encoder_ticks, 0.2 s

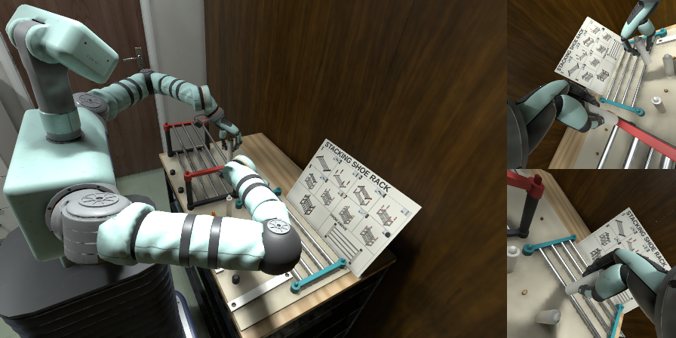R joints 82 54 -80 119 70 -80 100, 476 -83 175, 1 0 -100, 96 26 1, 14, tips 13 24 104, 20 49 106, 5 51 106. L joints 75 66 -59 122 88 -78 68, 472 128 259, 1 -1 -100, -87 50 -1, 14, tips 13 -25 104, 20 -51 105, 6 -52 105. Torso joints 281. Base. Camera 125 -619 783, 41 69 -60, 88 -47 7
2977,2662,1138,3400,2841,1135,3191,14,13,24,104,20,49,106,5,51,106,2901,2800,1378,3433,3054,1160,2827,14,13,-25,104,20,-51,105,6,-52,105,281,0,0,2048

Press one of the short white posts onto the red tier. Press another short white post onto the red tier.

3018,2615,1146,3369,2886,1103,3208,0,15,45,97,18,38,101,5,39,101,2861,2880,1411,3403,3103,1217,2695,0,15,-46,96,18,-40,101,5,-41,101,281,0,0,2048
